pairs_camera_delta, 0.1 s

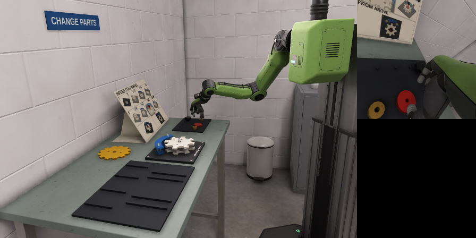R 107 -7 1597, 5 95 32, -48 -26 84, 33, tips 15 14 114, 15 80 116, 6 44 73, -10 40 66. Base. Camera 512, -5 -96 -29

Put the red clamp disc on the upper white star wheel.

position x=+0 y=+0 z=+0 grip=-17 thumb thumb_x=+1 thumb_y=+12 thumb_z=-2 index index_x=+1 index_y=-12 index_z=-3 middle middle_x=+0 middle_y=+0 middle_z=-3 ring ring_x=+0 ring_y=+0 ring_z=-3 | base forward=+0 left=+0 turn_left=+0.0
